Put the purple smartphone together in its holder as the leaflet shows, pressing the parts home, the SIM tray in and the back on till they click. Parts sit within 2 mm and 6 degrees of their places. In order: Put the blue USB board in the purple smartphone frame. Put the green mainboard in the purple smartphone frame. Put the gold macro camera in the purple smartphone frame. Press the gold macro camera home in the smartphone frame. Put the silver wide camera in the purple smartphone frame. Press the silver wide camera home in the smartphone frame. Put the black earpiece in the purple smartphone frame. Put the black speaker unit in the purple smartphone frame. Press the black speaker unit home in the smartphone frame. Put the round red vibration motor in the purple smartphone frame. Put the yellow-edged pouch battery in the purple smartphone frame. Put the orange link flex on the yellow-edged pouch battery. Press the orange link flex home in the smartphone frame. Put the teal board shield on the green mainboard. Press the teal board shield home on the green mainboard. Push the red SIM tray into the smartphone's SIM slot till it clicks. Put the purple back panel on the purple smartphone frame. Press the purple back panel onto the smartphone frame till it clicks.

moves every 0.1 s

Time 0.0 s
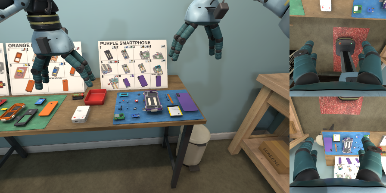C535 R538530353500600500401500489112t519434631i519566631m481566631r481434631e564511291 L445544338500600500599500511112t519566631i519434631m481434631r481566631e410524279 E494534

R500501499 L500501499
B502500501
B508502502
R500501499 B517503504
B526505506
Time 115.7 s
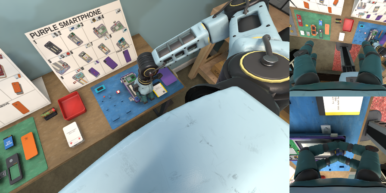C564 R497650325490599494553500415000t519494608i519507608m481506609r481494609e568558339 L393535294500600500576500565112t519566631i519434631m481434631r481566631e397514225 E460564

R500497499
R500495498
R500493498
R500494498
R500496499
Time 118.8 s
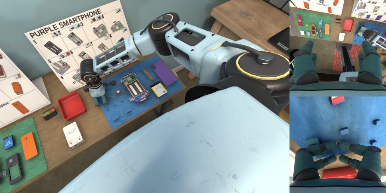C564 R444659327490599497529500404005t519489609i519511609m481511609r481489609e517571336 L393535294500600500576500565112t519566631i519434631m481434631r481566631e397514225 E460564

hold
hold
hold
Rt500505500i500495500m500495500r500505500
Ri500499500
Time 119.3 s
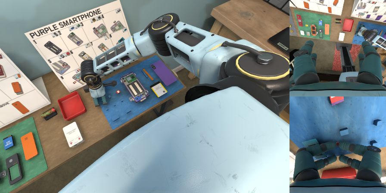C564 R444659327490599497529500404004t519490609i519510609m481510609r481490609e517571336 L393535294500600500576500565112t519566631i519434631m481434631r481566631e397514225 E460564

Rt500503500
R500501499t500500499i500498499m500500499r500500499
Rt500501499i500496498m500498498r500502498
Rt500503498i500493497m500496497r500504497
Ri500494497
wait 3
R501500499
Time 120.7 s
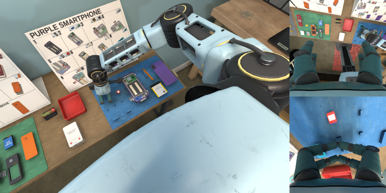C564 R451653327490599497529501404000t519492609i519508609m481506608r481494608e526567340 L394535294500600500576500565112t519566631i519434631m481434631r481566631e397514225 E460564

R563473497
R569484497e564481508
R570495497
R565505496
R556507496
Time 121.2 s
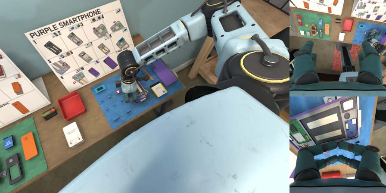C564 R480647326489599498529501404000t519492609i519508609m481506608r481494608e554560343 L393535294500600500576500565112t519566631i519434631m481434631r481566631e397514225 E460564

R543508497
R530507498
R516505498
hold
hold
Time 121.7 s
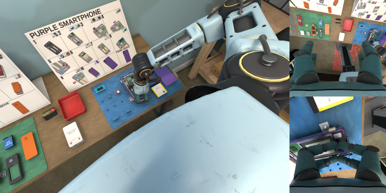C564 R493649326490599497529500404000t519492609i519508609m481506608r481494608e565559340 L393535294500600500576500565112t519566631i519434631m481434631r481566631e397514225 E460564

hold
R500502499501499496500
R501503499502499493500
R500504499503500492500
R500504499503500493500
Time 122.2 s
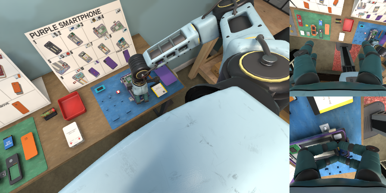C564 R494650326498600499529500404000t519492609i519508609m481506608r481494608e562560341 L393535294500600500576500565112t519566631i519434631m481434631r481566631e397514225 E460564

hold
hold
hold
hold
hold
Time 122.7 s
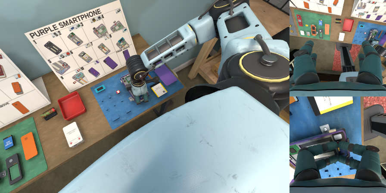C564 R494650326500600500530500405000t519492609i519508610m481506608r481494608e559560342 L393535294500600500576500565112t519566631i519434631m481434631r481566631e397514225 E460564

R499501498
hold
hold
hold
R500500499t500502499i500497498m500498499r500502499
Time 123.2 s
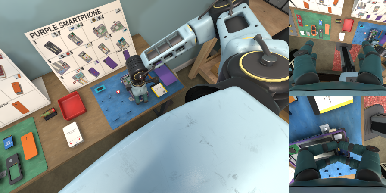C564 R494650326500600500530500405000t519493609i519508610m481506608r481494608e559560342 L393535294500600500576500565112t519566631i519434631m481434631r481566631e397514225 E460564

Rt500499500i500501500m500499500r500499500
Rt500498500i500502500m500502500r500498500
Rt500497500i500503500m500503500r500497500
Ri500502500m500503500
hold
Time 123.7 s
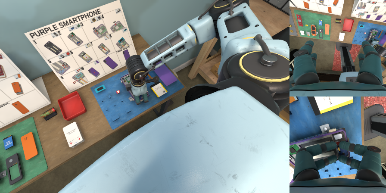C564 R494650326500600500530500405005t519490609i519511610m481509609r481491608e559560342 L393535294500600500576500565112t519566631i519434631m481434631r481566631e397514225 E460564

R499499499499500502500r500499500
R499495498498500505500m500501500r500499500
R499494498498500507500
R500496499498500509500
R500499499498500508500
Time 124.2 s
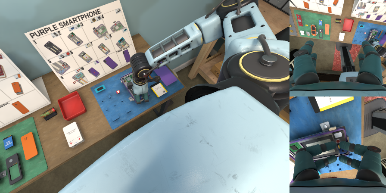C564 R493649326491600497530500405005t519490609i519511610m481510609r481490608e564559341 L393535294500600500576500565112t519566631i519434631m481434631r481566631e397514225 E460564

hold
Rr500499501
hold
hold
R500502498t500505500i500495499m500495500r500505500
R500503497
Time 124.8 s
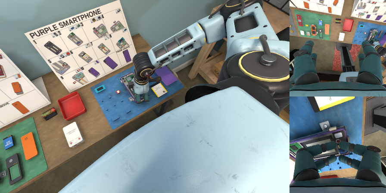C564 R493649326488599497530500405001t519492609i519509609m481508609r481491609e566559340 L393535294500600500576500565112t519566631i519434631m481434631r481566631e397514225 E460564

R499504497t500505500i500495500r500505500
R499503498t500501499i500499499m500499499r500501499
Rt500503498i500496497m500496497r500504497
R500502499t500504497i500494496m500495496r500506496
Rm500495497
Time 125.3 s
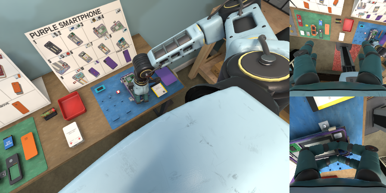C564 R493650325488599497530500405000t519495609i519506609m481506608r481494609e565560340 L393535294500600500576500565112t519566631i519434631m481434631r481566631e397514225 E460564

R500502498t500503498i500495497r500505497
R500502498
Ri500496498m500496498r500504498
R500501499r500504497
R500498499i500495497
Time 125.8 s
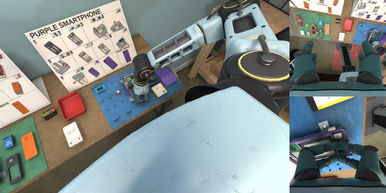C564 R493650325488599497530500405000t519495608i519506608m481506609r481494609e565560340 L393535294500600500576500565112t519566631i519434631m481434631r481566631e397514225 E460564

R500496499m500495497
R500494499
R500494498
R500494498
R500496498
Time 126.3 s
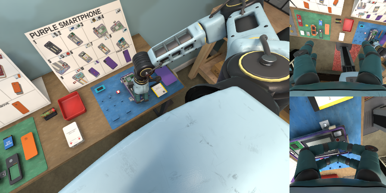C564 R493647325488599497530500405000t519495609i519506609m481506609r481494609e566559340 L393535294500600500576500565112t519566631i519434631m481434631r481566631e397514225 E460564

R500498499
hold
hold
R504499501500495499500m500496497
R510497504500488499500t500497502i500501501m500502501r500499501
R518495508500478498500t500485506i500515506m500515506r500485506
